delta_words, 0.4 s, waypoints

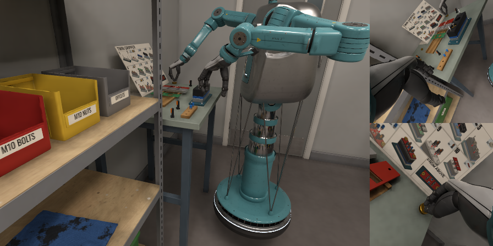R -62 321 1608, 0 100 1, -97 0 24, 0, tips 16 39 124, 24 50 125, 6 55 125. L 114 208 840, 0 100 0, 71 0 -70, 70, tips 15 -4 124, 21 -89 125, 4 -89 125. Base. Camera 1210, 1 37 93, 100 -3 0

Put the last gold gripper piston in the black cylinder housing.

R right 12 up 43 near 6 ccw 9t500509497i498497499m500495497 L right 0 open 1t500499500i500499500m500499500 B500500500
